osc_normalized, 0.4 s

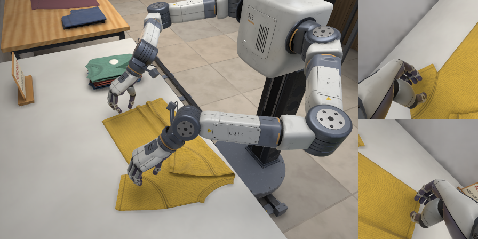R 657 -54 64, 5 1 -100, 99 12 5, 27, tips 15 25 124, 21 68 125, 4 68 125, -12 68 122, -28 71 109. L 682 265 64, 4 -1 -100, -97 23 -4, 30, tips 15 -24 124, 21 -69 126, 4 -70 126, -12 -70 122, -27 -72 109. Base. Camera 794 717 685, -32 -67 -67, -90 43 0

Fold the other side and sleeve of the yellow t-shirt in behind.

[0.199, 0.003, -0.013, -0.008, 0.025, 0.002, 0.43, 0.000, 0.000, 0.000, 0.000, 0.000, 0.000, 0.000, 0.000, 0.000, 0.000, 0.000, 0.000, 0.000, 0.000, 0.000, 0.274, 0.049, -0.014, 0.000, 0.029, -0.173, 0.36, 0.000, 0.000, 0.000, 0.000, 0.000, 0.000, 0.000, 0.000, 0.000, 0.000, 0.000, 0.000, 0.000, 0.000, 0.000, 0.000, 0.000, 0.000]
